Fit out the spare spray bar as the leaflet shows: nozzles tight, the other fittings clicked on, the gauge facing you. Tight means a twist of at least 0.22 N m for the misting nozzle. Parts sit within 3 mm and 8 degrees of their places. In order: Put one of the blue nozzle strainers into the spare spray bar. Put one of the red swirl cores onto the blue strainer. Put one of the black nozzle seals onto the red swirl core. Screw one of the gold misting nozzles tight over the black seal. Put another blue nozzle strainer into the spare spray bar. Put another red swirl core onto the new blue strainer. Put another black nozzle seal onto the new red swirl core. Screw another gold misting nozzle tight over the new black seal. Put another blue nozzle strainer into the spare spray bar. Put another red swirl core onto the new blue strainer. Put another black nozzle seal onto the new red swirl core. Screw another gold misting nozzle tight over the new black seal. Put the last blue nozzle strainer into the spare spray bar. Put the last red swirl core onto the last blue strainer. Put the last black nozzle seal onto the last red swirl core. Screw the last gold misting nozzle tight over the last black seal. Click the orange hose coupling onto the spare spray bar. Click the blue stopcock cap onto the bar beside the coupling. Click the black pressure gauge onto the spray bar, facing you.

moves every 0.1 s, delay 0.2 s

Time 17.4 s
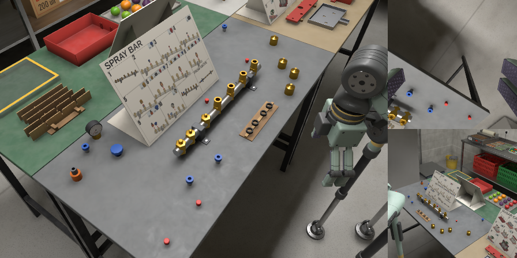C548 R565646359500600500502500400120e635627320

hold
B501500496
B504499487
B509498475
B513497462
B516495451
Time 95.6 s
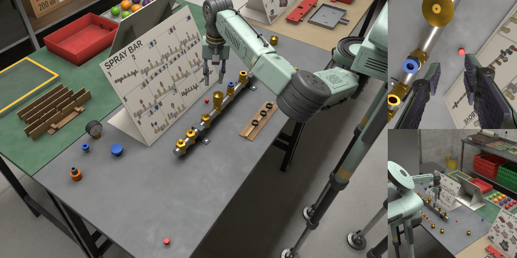C548 R510679468500600500400500498033e555631390

R496508501500481501500
R496509501500481501500
R497509500500482500500
R497509500500482500500e497506500
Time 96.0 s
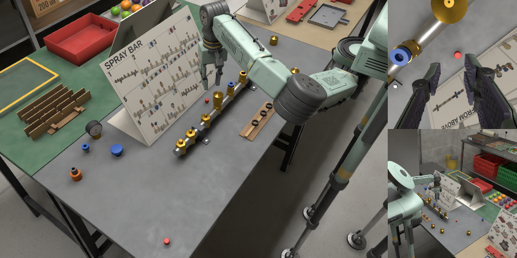C548 R508682468500600500404500471033e555631391

R497509500500481500500e495511499
R497509501500481500500
R498509500500482500500
R499509500500482500500
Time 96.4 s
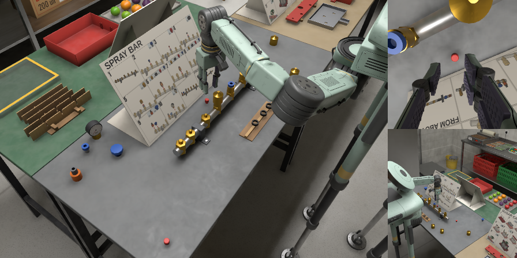C548 R507686468500600500416500446033e553633391

R499510499500482500500
R498512500500481500500
R498513500500481500500e501497500
R499513500500482500500
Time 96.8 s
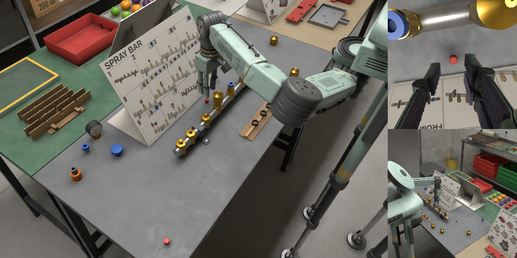C548 R506690468500600500434500425033e553633391

R499513500500482501500e497511498
R499512500500485501500e495519497
R499507501501492500500
hold
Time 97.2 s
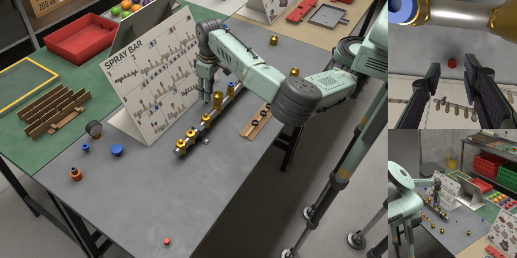C548 R506696468500600500456500410033e552637391

hold
hold
R500504499500500500493
R501508498499499500500
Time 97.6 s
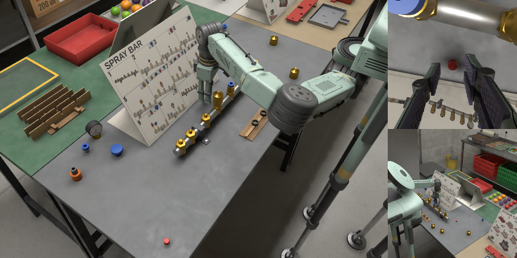C548 R506697468500600500460500408033e552638390

R501510498
R500508499500500500500
hold
R500501500
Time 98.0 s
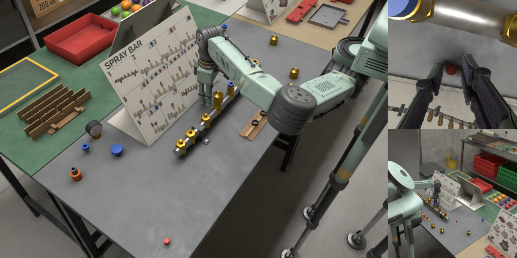C548 R506701467500600500461500408027e552639390

R500500500500500500483
R500501500
hold
hold
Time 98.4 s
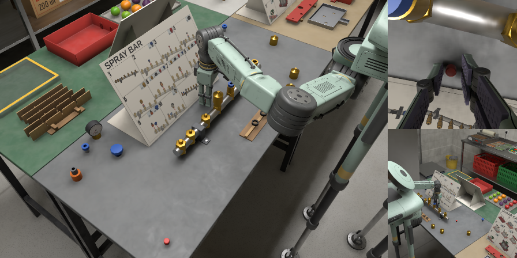C548 R506701467500600500461500408020e552640390

R500500501
hold
hold
hold
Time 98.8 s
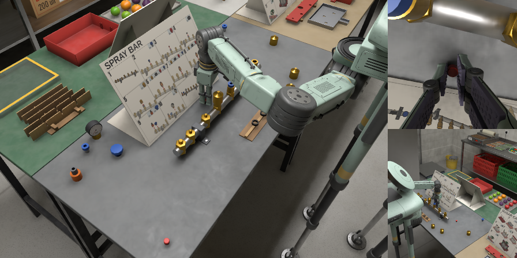C548 R506701468500600500461500408013e552640390

R500491500500499500500
R500480500500497500500
R503470500500492500500e506481502
R507465500500487500500e509477501
R509465500500484500500e508483500
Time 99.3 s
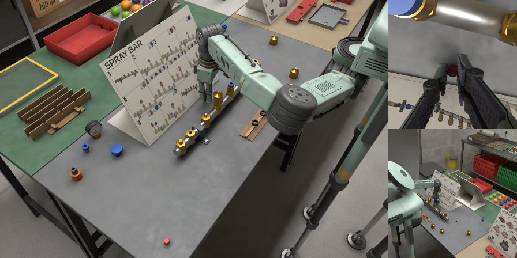C548 R506696468500600500464500407013e553636390

R512468500500483500500e504495499
R514472501500482499500e504495499
R517475501500482499500e509486499
R521477500500483499500e511487497
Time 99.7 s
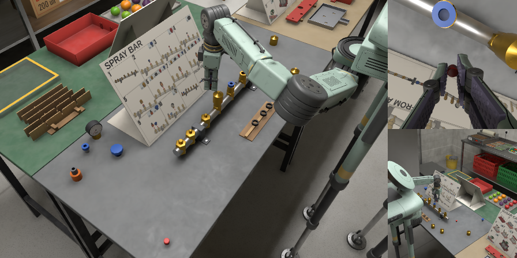C548 R510681468499600500487500401013e556631390

R525479499500484500500e508498494
R526482498500485500500e508500493
R526487499500488499500e511494494
R518499499500493499500
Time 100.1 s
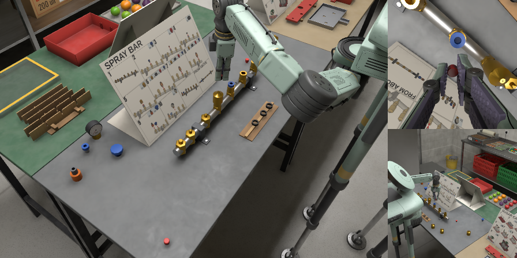C548 R520671468499600500513500401013e560627388

R508509499
R501509499500499499500
hold
R500500500
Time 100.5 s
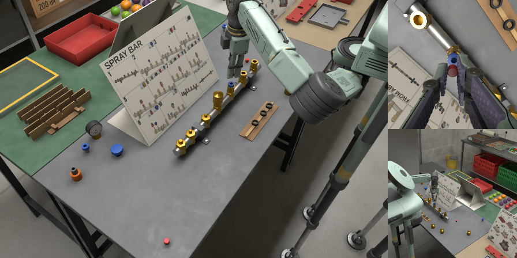C548 R526671467500600500522500402013e563627386

hold
R500501500
R500502500
R501504500
R501505500
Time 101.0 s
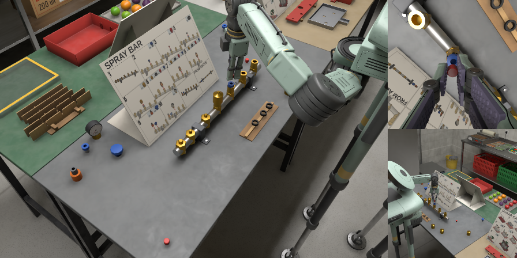C548 R526672467500600500522500402013e563627386

R501505499
R500505499
R500505499
R500506500
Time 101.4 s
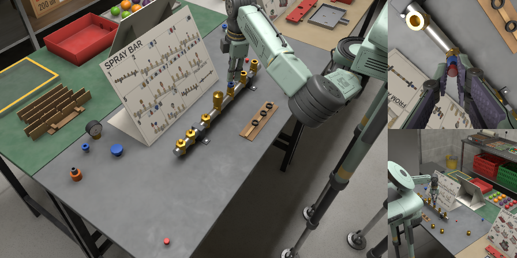C548 R526674467500600500522500402013e563628385

R500505500
R500505500
R500505500
R500505500
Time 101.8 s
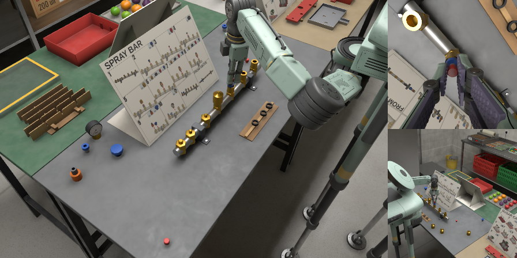C548 R526676467500600500522500402013e562629385

R500505500
R500505500
R500505500
R500504500
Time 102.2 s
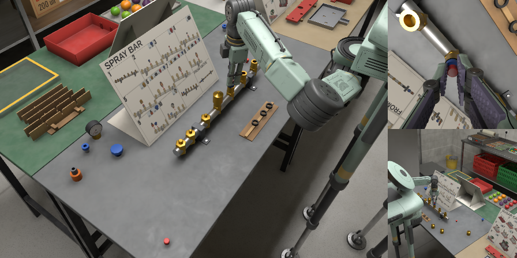C548 R526678467500600500522500402013e562630385

hold
hold
R500500500
hold
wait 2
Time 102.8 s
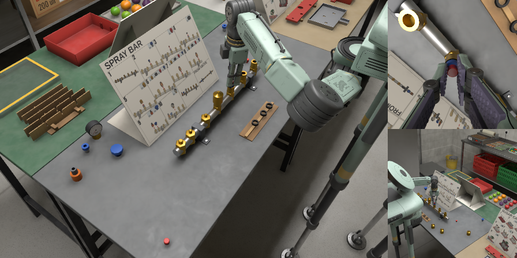C548 R526678467500600500522500402013e562630385

R499500500500500500515
hold
hold
hold
hold
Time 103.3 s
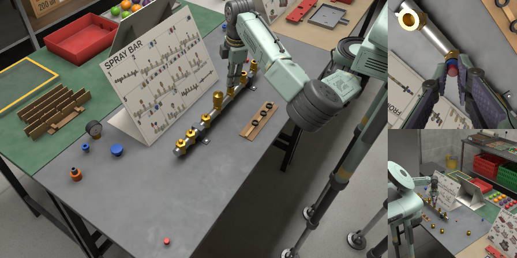C548 R526678467500600500522500402021e562630385

hold
R501497499500499500514
R501489497500498500500
R501484490500495500500
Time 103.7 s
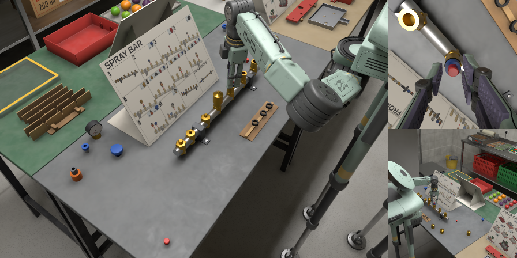C548 R526678467500600500522500403029e562630385

R501485478500491500500
R504492469500487500500
R509503467500484500500e532501480
R516512470500483500500e534503480
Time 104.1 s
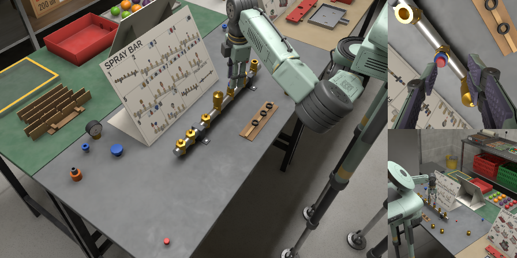C548 R527672458500600500535500406042e569629380

R523516474500482500500e535505481
R527518478500481500500e536505482
R528520481499482500500e535504485
R527524483500482499500e534507487
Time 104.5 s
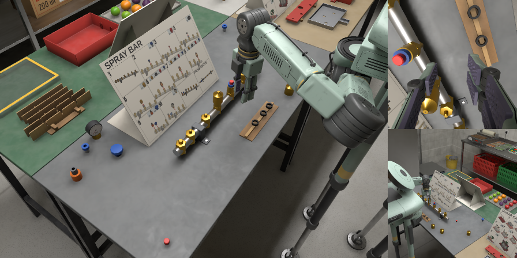C548 R536679447499600500558501419042e585631371

R522530485500482499500e530509489
R516532488500484499500e523508492
R509530494500488500500
R503522498500492500500
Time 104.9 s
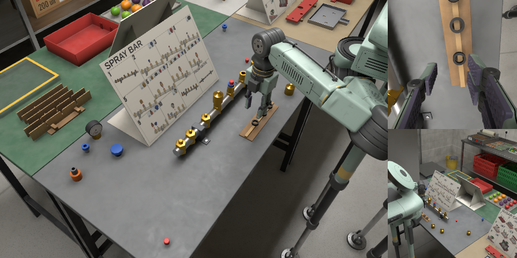C548 R545691440500600500577500436042e598634367

R501511500
hold
hold
hold
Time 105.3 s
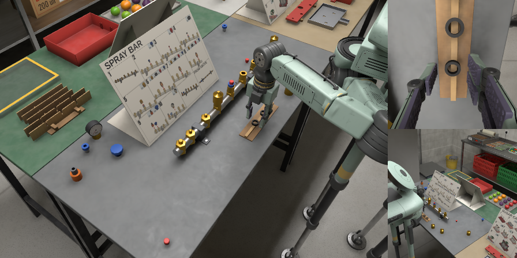C548 R546697440500600500581500442042e598636366

R499503497500500500493
R498507496
R498508497
R499507498
R500504499
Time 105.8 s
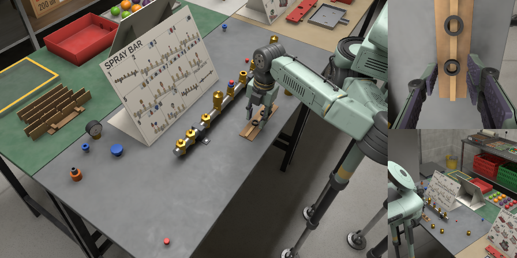C548 R546698439500600500581500442035e599637365

hold
hold
R500501500500500500483
hold
hold
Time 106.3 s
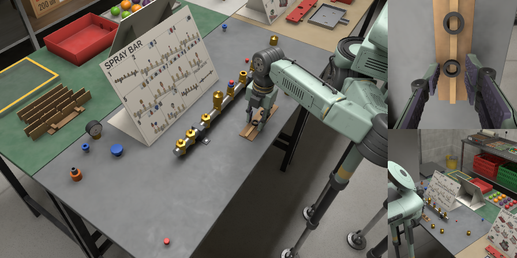C548 R546700439500600500581500442035e599638365

hold
hold
hold
hold
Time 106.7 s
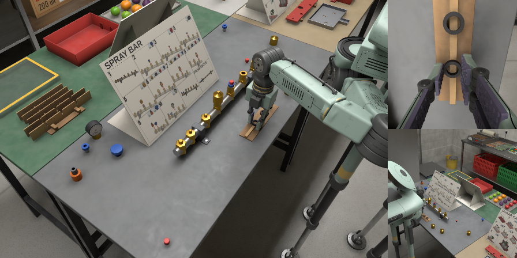C548 R546700439500600500581500442023e599638365

R500500500500500500495
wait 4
R499491500
R497481502
R494471507500499500500
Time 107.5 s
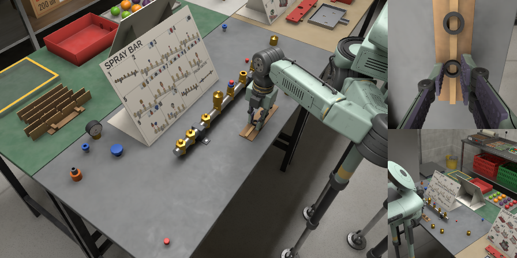C548 R546699439500600500581500442023e599637365

R491466513500497500500e486477512
R485464520500496500500e472482514
R481466527500496500500e460490516
R478470530500496499500e457490519
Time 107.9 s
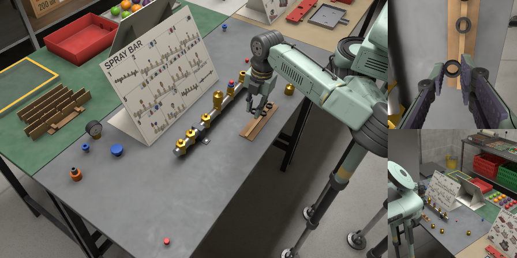C548 R542685444499600500583500445023e592630369

R477472531500495500500e455494522
R477474531500495500500e457496523
R479478530500496500500e458502523
R482486527500497501500e466501521
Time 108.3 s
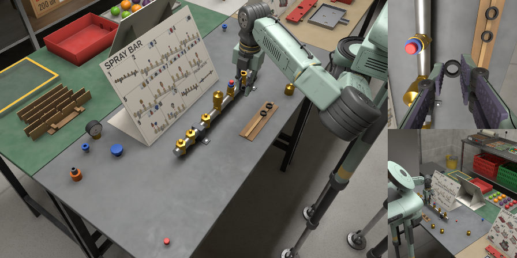C548 R532672457500600500587499451023e574627378

R485494523
R491503514500499500500
R496510506
R499508501
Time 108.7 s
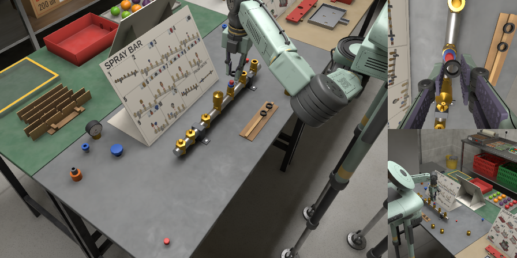C548 R526669466500600499588499453023e562627386

hold
hold
R500501500
R500503499
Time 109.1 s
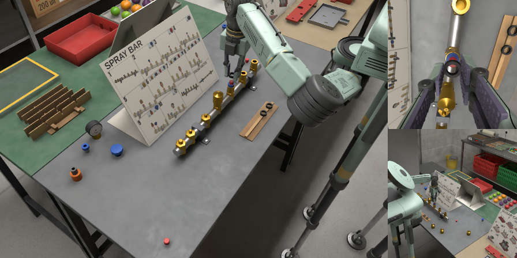C548 R526671466500600500588499453023e562628386

R500504499
R500504499
R500505499
R500506499
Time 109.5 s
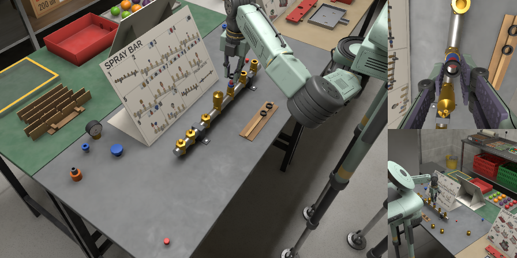C548 R526673466500600500588499453023e562629386

R500505499
R500505499
R500505500
R500505500
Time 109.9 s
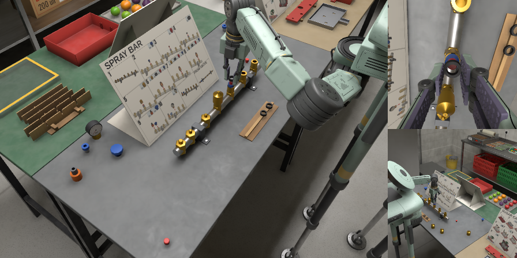C548 R526675466500600500588499453023e562630385

R500505500
R500505500
R500505500
R500507500500500500500
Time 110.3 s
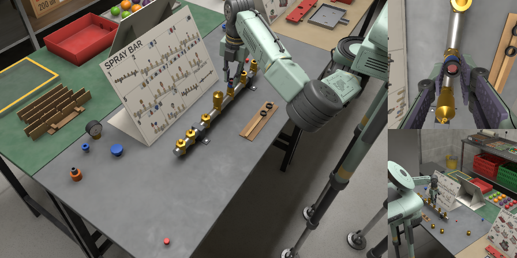C548 R526677466500600500588500453023e562631385

R500506500
R500505500
R500505500
R500505500
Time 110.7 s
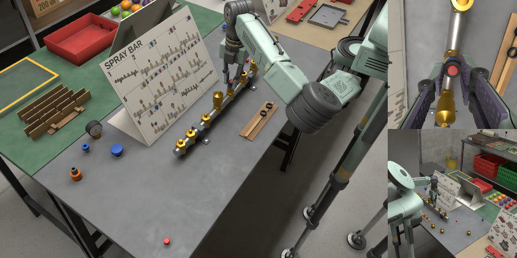C548 R526679466500600500588500453023e562632384

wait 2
R499500500500500500500
hold
R500501500
hold
R500500500
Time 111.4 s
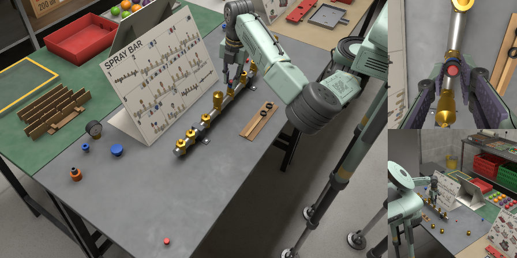C548 R526679466500600500588500453023e562632384

hold
hold
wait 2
R500500500500500500515
hold
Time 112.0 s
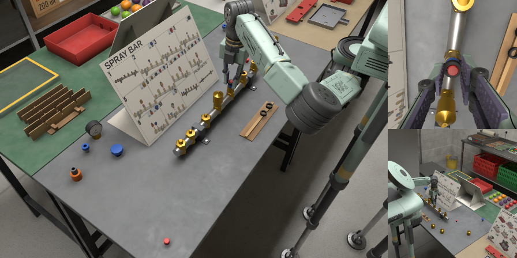C548 R526679466500600500588500453023e562632384

hold
hold
hold
hold
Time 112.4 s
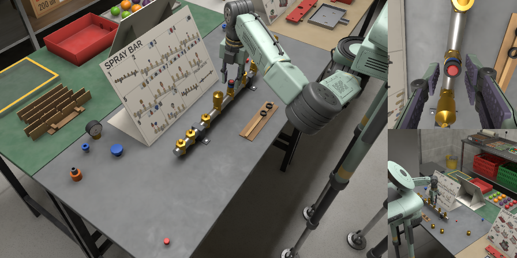C548 R526679466500600500588500453038e562632384

R501497501500500500514
R502491502
R507488510500501500500
R514489524500503500500
R521494535500504500500
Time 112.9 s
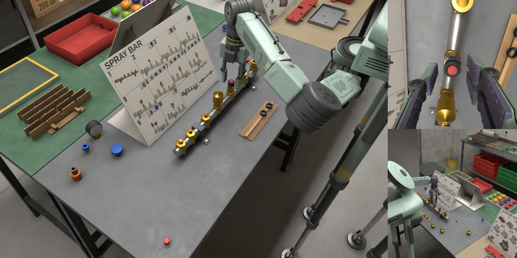C548 R526676467500600500588500453047e561630385

R525499541500505500500e482486526
R526503544500507500500e478488531
R526505546500507500500e468502536
R525506546501507500500e467507539
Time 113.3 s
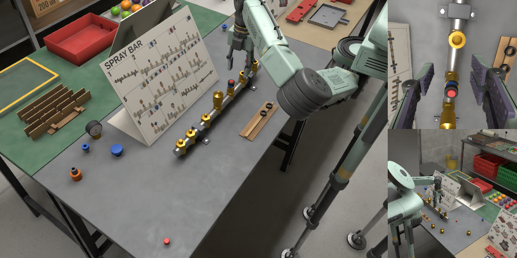C548 R535674482500600500585500448052e553625396

R526507545501508499500e474499540
R526507543500508499500e479495542
R525507543500508500500e474507546
R524507543501508500500e476510548
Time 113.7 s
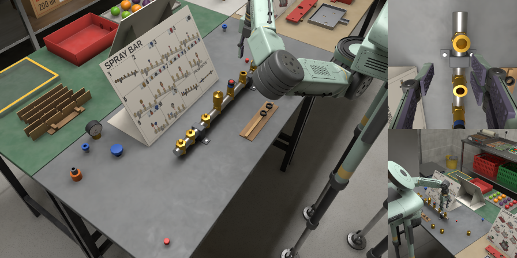C548 R547677501500600499579500438052e541625414

R525507545501508500500e483501551
R525506546501508500500e490495552
R525505546501508500500e493497553
R525504547501508500500e491511557
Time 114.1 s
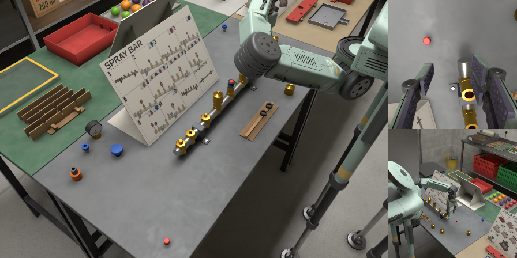C548 R558680520500600499571500429052e533626437

R526504548501508500500e494513559
R527505546501508500500
R528506544501507500500
R527508541501506500500
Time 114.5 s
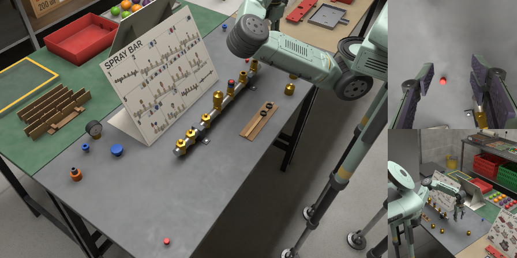C548 R569682540500600499562500421052e532629462

R525511540501506500500
R520514533501505500500e511504537
R513518523501503500500
R505514511501502500500
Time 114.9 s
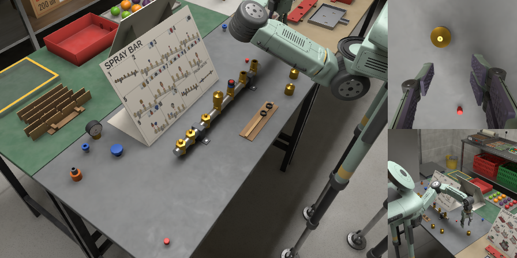C548 R580686558500600499554499416052e536631482

R501507504
hold
R500500500
hold
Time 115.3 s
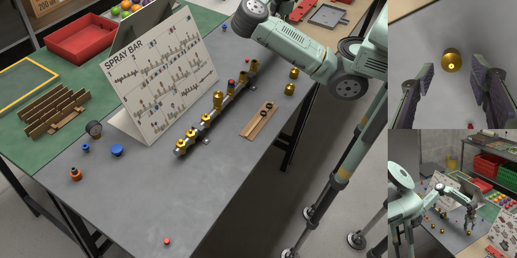C548 R583691562500600500552500415052e537632485

R499505500
R499515500
R499522500500500500493
R499523500
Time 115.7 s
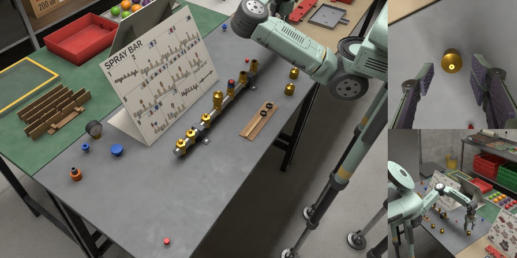C548 R583692562500600500552500415052e536634485

R499517499
R499509499
hold
hold
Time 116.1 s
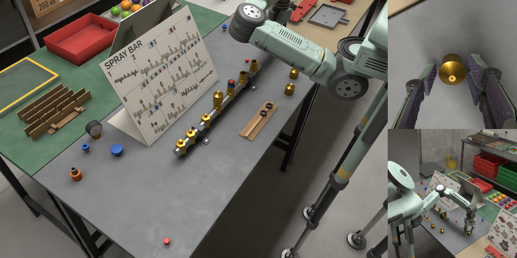C548 R582701562500600500552500415045e535637485

R500500501500500500480
hold
hold
hold
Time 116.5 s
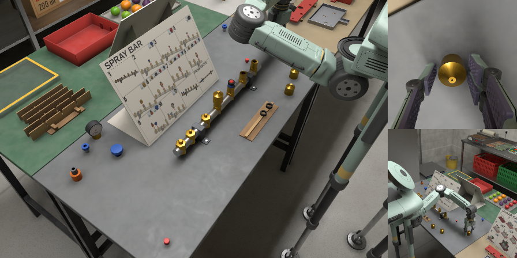C548 R582701562500600500552500415040e535638485

hold
hold
hold
hold
